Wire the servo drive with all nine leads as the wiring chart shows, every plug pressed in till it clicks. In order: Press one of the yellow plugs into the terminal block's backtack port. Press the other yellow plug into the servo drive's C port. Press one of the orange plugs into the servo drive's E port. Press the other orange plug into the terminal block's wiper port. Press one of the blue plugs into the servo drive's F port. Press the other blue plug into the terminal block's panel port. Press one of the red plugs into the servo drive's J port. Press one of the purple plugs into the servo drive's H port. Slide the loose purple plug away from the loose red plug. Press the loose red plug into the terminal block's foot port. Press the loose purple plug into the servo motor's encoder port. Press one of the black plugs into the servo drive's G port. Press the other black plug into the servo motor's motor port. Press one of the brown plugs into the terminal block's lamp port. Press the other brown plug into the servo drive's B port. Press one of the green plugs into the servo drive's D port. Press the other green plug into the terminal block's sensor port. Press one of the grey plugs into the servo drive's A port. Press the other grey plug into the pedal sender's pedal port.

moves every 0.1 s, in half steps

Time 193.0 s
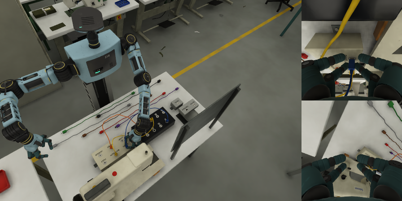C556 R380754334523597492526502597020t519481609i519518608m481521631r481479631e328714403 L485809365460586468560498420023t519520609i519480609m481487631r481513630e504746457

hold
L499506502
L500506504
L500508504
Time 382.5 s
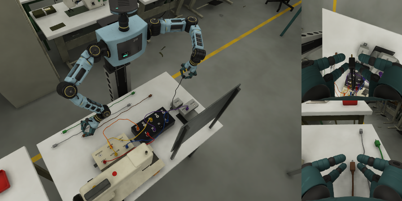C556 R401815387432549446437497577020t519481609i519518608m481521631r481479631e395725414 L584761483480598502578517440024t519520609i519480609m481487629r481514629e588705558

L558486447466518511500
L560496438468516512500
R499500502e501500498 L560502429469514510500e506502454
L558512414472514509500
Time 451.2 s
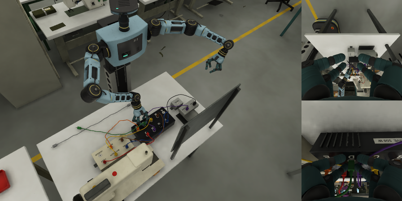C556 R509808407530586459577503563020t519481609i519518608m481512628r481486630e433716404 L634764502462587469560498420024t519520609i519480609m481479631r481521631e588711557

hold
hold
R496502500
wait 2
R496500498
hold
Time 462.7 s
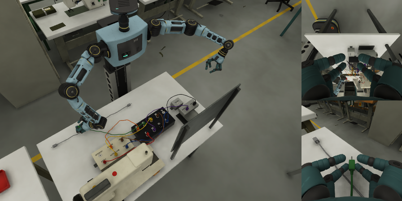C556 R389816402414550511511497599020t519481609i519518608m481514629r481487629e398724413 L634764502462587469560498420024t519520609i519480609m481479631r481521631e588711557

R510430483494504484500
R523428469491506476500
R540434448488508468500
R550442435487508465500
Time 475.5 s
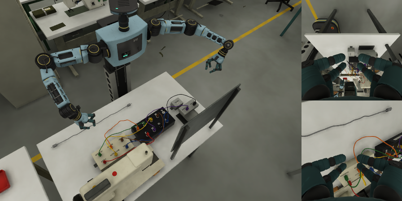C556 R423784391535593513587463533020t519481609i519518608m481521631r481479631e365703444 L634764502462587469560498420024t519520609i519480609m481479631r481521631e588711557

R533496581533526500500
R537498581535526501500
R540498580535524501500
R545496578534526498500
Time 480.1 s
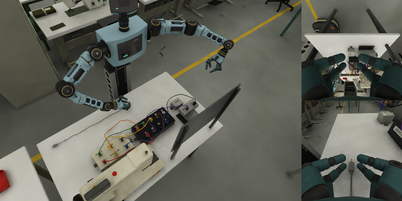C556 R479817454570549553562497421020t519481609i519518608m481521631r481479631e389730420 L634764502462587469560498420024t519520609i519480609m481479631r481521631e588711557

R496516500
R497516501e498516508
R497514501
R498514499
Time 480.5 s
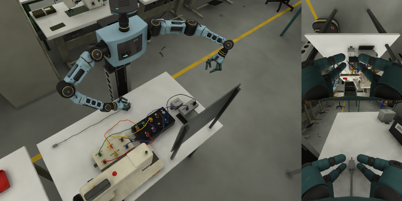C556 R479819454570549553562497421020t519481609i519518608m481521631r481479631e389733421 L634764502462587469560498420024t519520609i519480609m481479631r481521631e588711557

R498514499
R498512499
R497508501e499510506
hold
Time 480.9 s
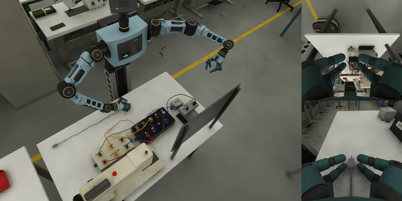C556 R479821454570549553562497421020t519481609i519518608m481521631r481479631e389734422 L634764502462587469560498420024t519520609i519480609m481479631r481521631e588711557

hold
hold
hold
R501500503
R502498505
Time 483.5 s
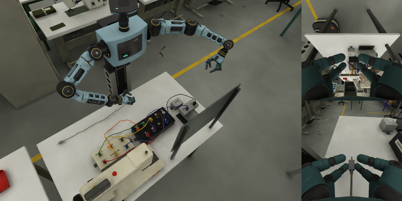C556 R487809461567553553565493425020t519481609i519518608m481513629r481486629e391730419 L634764502462587469560498420024t519520609i519480609m481479631r481521631e588711557

R583468563485488500500e623484431
R566470553487488499500e603490449
R553472542489490499500e562512480
R550472534485488500500
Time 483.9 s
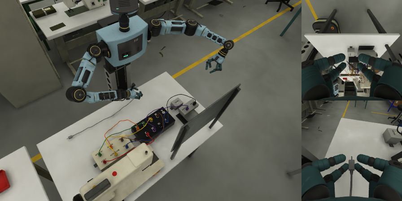C556 R501804471562557553571487431020t519481609i519518608m481513629r481486629e407730411 L634764502462587469560498420024t519520609i519480609m481479631r481521631e588711557

R552470526478486501500
R554468516471482502500
R556466508469480501500
R560468499469478501500
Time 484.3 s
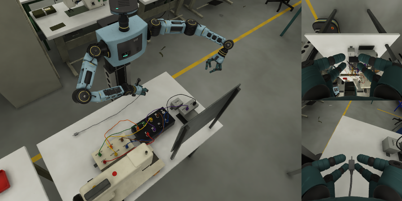C556 R510799474556566550578477442020t519481609i519518608m481513629r481486629e414734411 L634764502462587469560497420024t519520609i519480609m481479631r481521631e588711557

R562468494469476501500
R562470489468476503500
R560470486466474502500e594466484
R557472482466476502500
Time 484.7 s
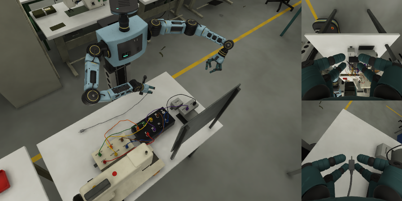C556 R520794471549575545586469459020t519481609i519518608m481513629r481486629e428732408 L634764502462587469560498420024t519520609i519480609m481479631r481521631e588711557

R554474479467474500500
R549476476468476503500
R542478476468476503500
R534478474468476503500
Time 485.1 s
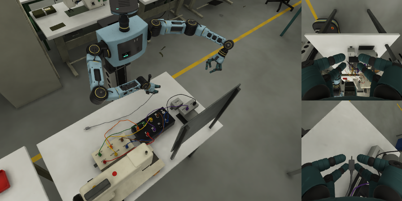C556 R529791467542583536591464478020t519481609i519518608m481513629r481486629e441725407 L634764502462587469560498420024t519520609i519480609m481479631r481521631e588711557

R527480475467476500500
R523482475467476500500
R522482477467476500500
R519484478468474503500
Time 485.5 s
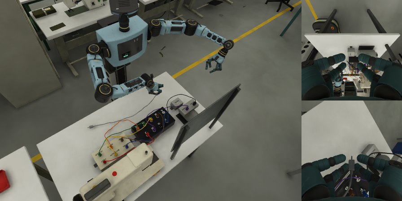C556 R533788463537589526593462498020t519481609i519518608m481513629r481486629e448720407 L634764502462587469560498420024t519520609i519480609m481479631r481521631e588711558

R515486478468474503500
R513486477468476503500e540460510
R512486479467476500500
R511488476467476500500
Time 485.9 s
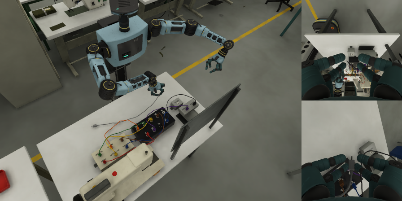C556 R535786459533593516592465516020t519481609i519518608m481513629r481486629e455714409 L634764502462587469560498420024t519520609i519480609m481479631r481521631e588711558

R509488476466476502500
R507490475468476503500
R506490472468476503500
R506492472468476503500
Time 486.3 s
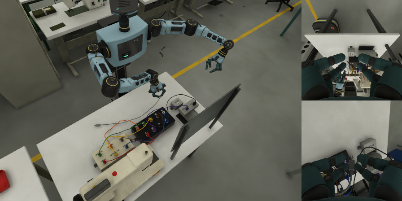C556 R538784454531595501588471537020t519481609i519518608m481513629r481486629e459709410 L634764502462587469560498420024t519520609i519480609m481479631r481521631e588711558

R507492470466476502500
R509492471466474502500
R509494471466474502500
R511496468469476501500
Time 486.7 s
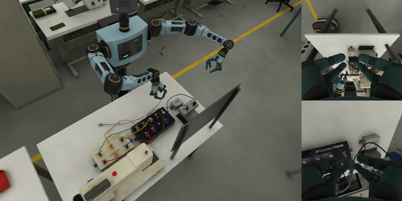C556 R539783449530594487582481554020t519481609i519518608m481513629r481486629e463705412 L634764502462587469560498420024t519520609i519480609m481479631r481521631e588711558

R511500463469476501500
R511510452469476501500
R514520442466476502500
R513536440466476502500
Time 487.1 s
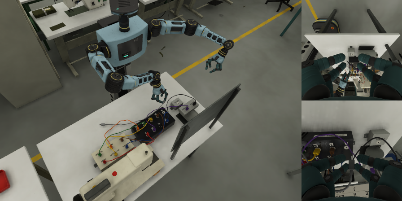C556 R542786441532591475574493567020t519481609i519518608m481513629r481486629e465703414 L634764502462587469560498420024t519520609i519480609m481479631r481521631e588711558

R511548448466476502500e524510515
R508560464475480502500
R504568478485488500500
R498568490
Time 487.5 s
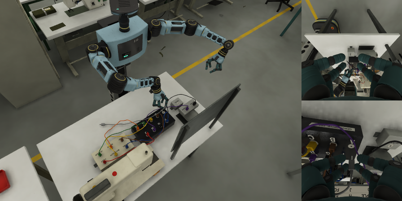C556 R544796434534588466566503575020t519481609i519518608m481513629r481486629e468706416 L634764502462587469560498420024t519520609i519480609m481479631r481521631e588711558

R495562497
R496544500
R496524503
hold
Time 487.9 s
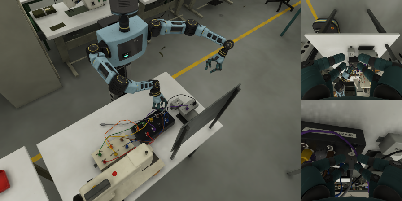C556 R544803434535587466566503575020t519481609i519518608m481513629r481486629e469712417 L634764502462587469560498420024t519520609i519480609m481479631r481521631e588711558

hold
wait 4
R499500497
R500502496
hold
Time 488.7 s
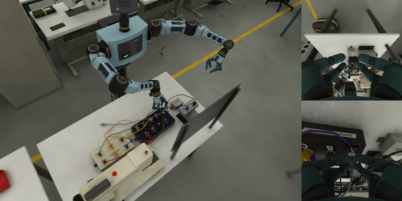C556 R544803434535587466566503575020t519481609i519518608m481513629r481486629e469712417 L634764502462587469560498420024t519520609i519480609m481479631r481521631e588711558

R498504499
hold
R497504501
hold
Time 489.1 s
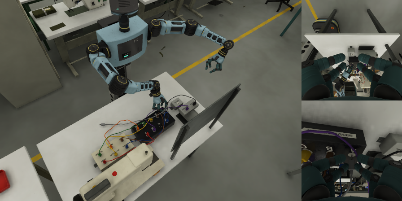C556 R544804434535587466566503575020t519481609i519518608m481513629r481486629e469713417 L634764502462587469560498420024t519520609i519480609m481479631r481521631e588711558

R497502501
R497502501
R497504501
R496504500
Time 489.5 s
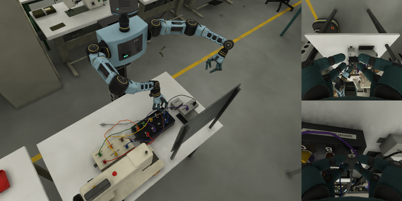C556 R544804434535587466566503575020t519481609i519518608m481513629r481486629e469713417 L634764502462587469560498420024t519520609i519480609m481479631r481521631e588711558

R495504502
hold
R494502504
R494502504
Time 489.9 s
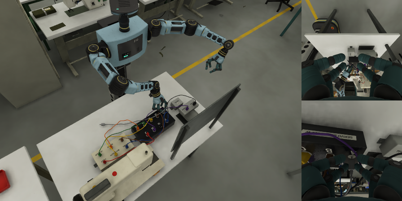C556 R544805434535587466566503575020t519481609i519518608m481513629r481486629e469714417 L634764502462587469560498420024t519520609i519480609m481479631r481521631e588711558

R494502504
hold
hold
hold
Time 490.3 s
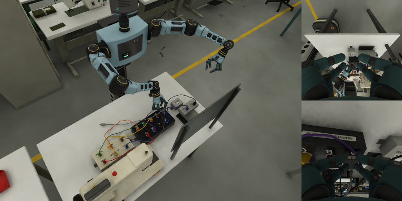C556 R543805434535587466566503575020t519481609i519518608m481513629r481486629e469714417 L634764502462587469560498420024t519520609i519480609m481479631r481521631e588711558

R497502501
hold
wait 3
R497506501
R497508501
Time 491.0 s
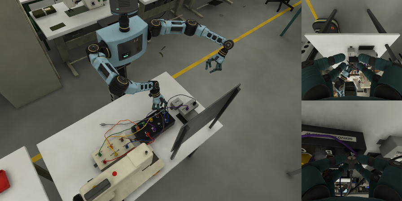C556 R543806434535587466566503575020t519481609i519518608m481513629r481486629e469714417 L634764502462587469560498420024t519520609i519480609m481479631r481521631e588711558

R497510501
R497508501
R496508500
R496508500
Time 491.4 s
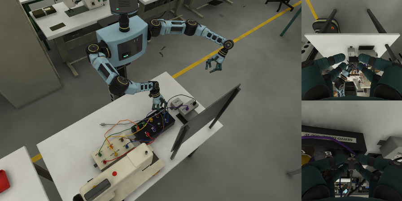C556 R543807434535587465566503575020t519481609i519518608m481513629r481486629e469715418 L634764502462587469560497420024t519520609i519480609m481479631r481521631e588711558

R496510500
R497510501
R497510501
R498510499
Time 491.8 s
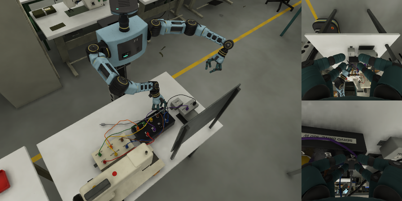C556 R543807435535587465566503575020t519481609i519518608m481513629r481486629e470715418 L634764502462587468560497420024t519520609i519480609m481479631r481521631e588711557

R498510499
R496512498
hold
hold
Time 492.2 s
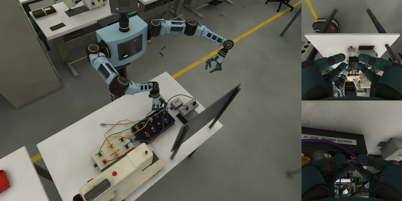C556 R543808434535587466566503575020t519481609i519518608m481512629r481487629e470716418 L634764502462587469560498420024t519520609i519480609m481479631r481521631e588712557

R498506499
R497506501
R497508501
hold
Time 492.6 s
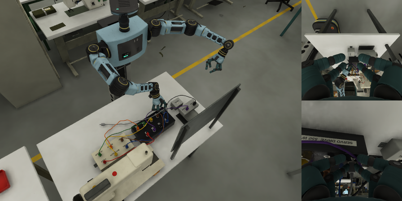C556 R543809434535587466566503575020t519481609i519518608m481510628r481490628e470717418 L634764502462587469560497420024t519520609i519480609m481479631r481521631e588711558

hold
R497504501
hold
hold
R497500501
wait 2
R496500500
hold
R496498500
hold
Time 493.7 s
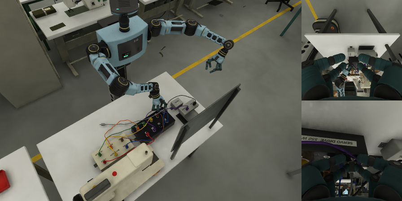C556 R543809434535587466566503575020t519481609i519518608m481510628r481490628e470717418 L634764502462587469560498420024t519520609i519480609m481479631r481521631e588711558

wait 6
Rm500508499r500492499
Rm500507498r500493498
Rm500507498r500493498
Rm500510500r500490500
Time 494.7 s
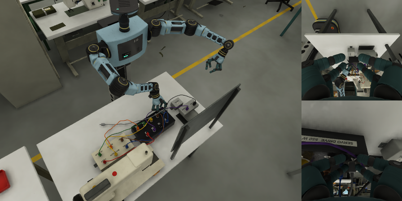C556 R543809434535587466566503575020t519481609i519518608m481515627r481485627e470717418 L634764502462587469560498420024t519520609i519480609m481479631r481521631e588711558

Rm500506503r500494503
Rm500502503r500498503
Rm500499503r500501503
Rm500499502r500501502
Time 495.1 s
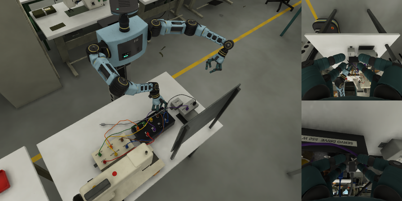C556 R543809434535587466566503575020t519481609i519518608m481521629r481479629e470717418 L634764502462587469560498420024t519520609i519480609m481479631r481521631e588711558

Rm500500502r500500502
hold
hold
R495482502
R494464504m500501501
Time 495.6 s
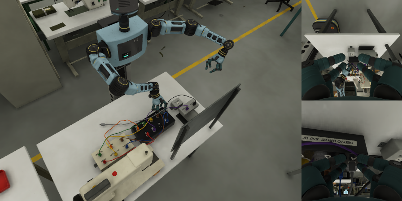C556 R543809435535587466566503575020t519481609i519518608m481521631r481479631e469716418 L634764502462587469560498420024t519520609i519480609m481479631r481521631e588711558

R489440508
R482424514499500502500
R498512499500500500500
Rm500499499
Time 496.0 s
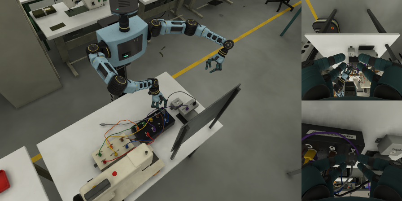C556 R542803435534587466566503575020t519481609i519518608m481522632r481479631e468712416 L634764502462587468560497420024t519520609i519480609m481479631r481521631e588711558

hold
hold
hold
hold
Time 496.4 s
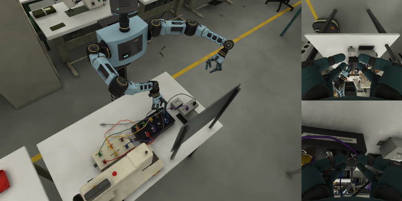C556 R543806435535587466566503575020t519481609i519518608m481521631r481479631e468715417 L634764502462587469560498420024t519520609i519480609m481479631r481521631e588711558

hold
hold
R496482500
R494464504e496474494
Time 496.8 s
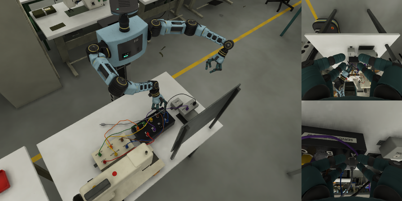C556 R543805435535587466566503575020t519481609i519518608m481521631r481479631e468715417 L634764502462587469560498420024t519520609i519480609m481479631r481521631e588711558

R486444511
R478428518500498504500
R456418524504496511500
R434414524507492519500e465432479
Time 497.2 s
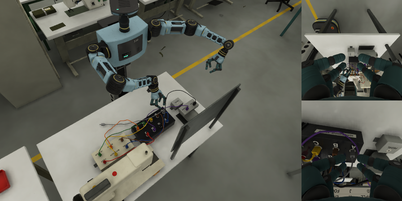C556 R538793438533589467565504576020t519481609i519518608m481521631r481479631e466708415 L634764502462587469560498420024t519520609i519480609m481479631r481521631e588712558

R410420522509490524500
R396430515510490527500
R395450508511488529500
R402470501512488532500
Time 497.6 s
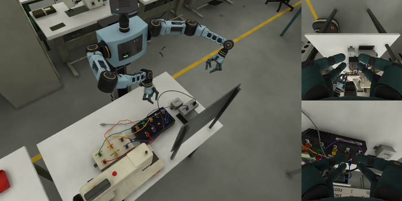C556 R522783441522594474559509580020t519481609i519518608m481521631r481479631e456698410 L634764502462587469560498420024t519520609i519480609m481479631r481521631e588712558

R409486493512486536500
R413494488514486537500
R414496486513486539500e458486487
R414498482513486539500
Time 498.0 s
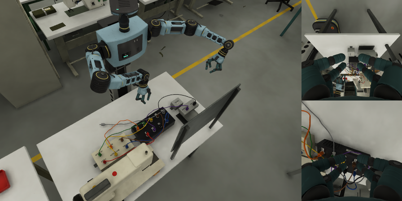C556 R507782439504598482550514586020t519481609i519518608m481521631r481479631e448695407 L634764502462587469560498420024t519520609i519480609m481479631r481521631e588712557

R414498477514486537500
R417500474515484538500
R419500471514484537500
R419500471514486537500
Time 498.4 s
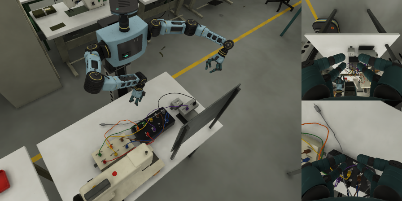C556 R493782435485598489539516591020t519481609i519518608m481521631r481479631e440694405 L634764502462587469560498420024t519520609i519480609m481479631r481521631e588711557

R418500468514486537500e470498497
R418500468514486537500
R418500468513484539500
R418500468513484539500
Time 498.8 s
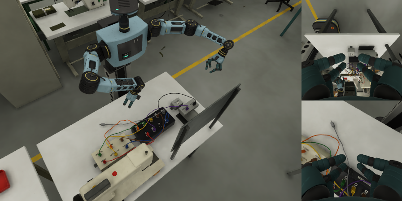C556 R479782430466594494527516595020t519481609i519518608m481521631r481479631e434694405 L634764502462587469560498420024t519520609i519480609m481479631r481521631e588712558

R418504468513484539500
R413508468514486537500
R410514467514486537500e472526494
R404520464514484537500
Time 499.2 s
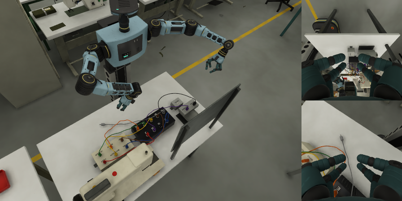C556 R465784425448585498516513598020t519481609i519518608m481521631r481479631e430696404 L634764502462587468560498420024t519520609i519480609m481479631r481521631e588712557

R402528463514484537500
R402536465511484538500
R403544466511484538500
R406550465512484536500e490546498
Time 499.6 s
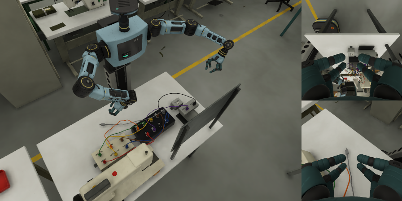C556 R448789419431573498505508600020t519481609i519518608m481521631r481479631e426701403 L634764502462587469560498420024t519520609i519480609m481479631r481521631e588711557

R414556466512484536500e495556497 Le499502497
R422560468512484536500
R437564470511486534500
R449570472510486531500
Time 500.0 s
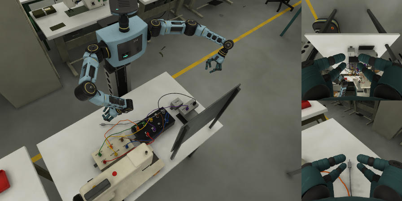C556 R436799414418557497497501600020t519481609i519518608m481521631r481479631e427710403 L634764502462587469560498420024t519520609i519480609m481479631r481521631e588711558

R464580477508490521500e532570508
R475586482505492513500
R484580488503494508500
R488566492e516558514
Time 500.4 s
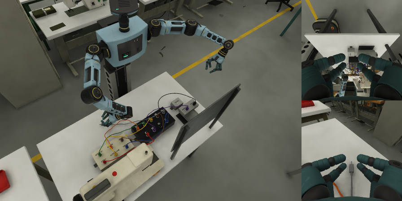C556 R432812411413550495493497600020t519481609i519518608m481521631r481479631e432721405 L634764502462587469560498420024t519520609i519480609m481479631r481521631e588711558

R493540497
R495520497500498500500
hold
R497502501
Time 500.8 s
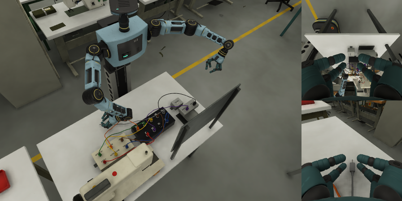C556 R431815410413549495492497600020t519481609i519518608m481521631r481479631e433726406 L634764502462587469560498420024t519520609i519480609m481479631r481521631e588711558

hold
hold
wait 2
R497504501
R496508503
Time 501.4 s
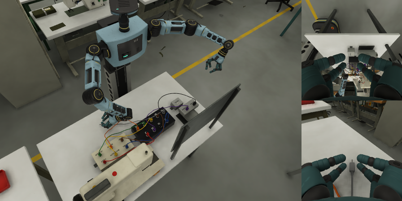C556 R431816411413549494492497600020t519481609i519518608m481521631r481479631e433726406 L634764502462587469560498420024t519520609i519480609m481479631r481521631e588711557

R494512504
R494514504
R495514502
R497514501
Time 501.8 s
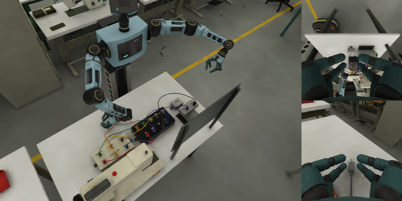C556 R431818411413549494492497600020t519481609i519518608m481521631r481479631e433728406 L634764502462587469560498420024t519520609i519480609m481479631r481521631e588711557

R497514501
R497514501e497516505
R497514501
R497514501e492520507
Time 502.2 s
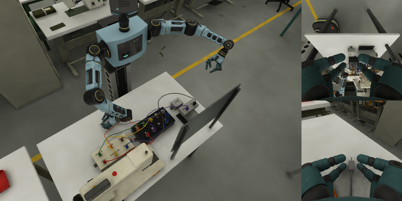C556 R431820411413549495492497600020t519481609i519518608m481521631r481479631e433730407 L634764502462587469560498420024t519520609i519480609m481479631r481521631e588711557

hold
R497506501
hold
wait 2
R500500500
